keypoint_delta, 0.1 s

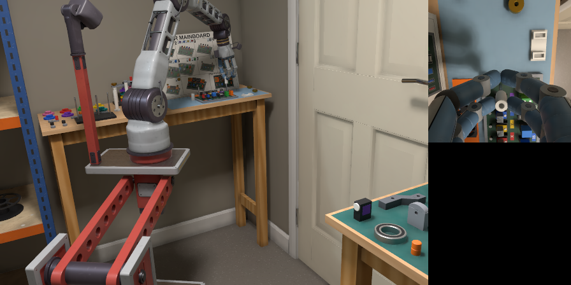R 52 328 1977, 13 99 7, 43 0 -91, 0, tips 18 -5 146, 18 8 146, -18 15 146, -18 -12 147. Base. Camera 1272, -2 32 95, 100 6 0

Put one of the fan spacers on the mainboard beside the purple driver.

R500508500498500504502500496t500503499i500497499m500494498r500507497 B500500500
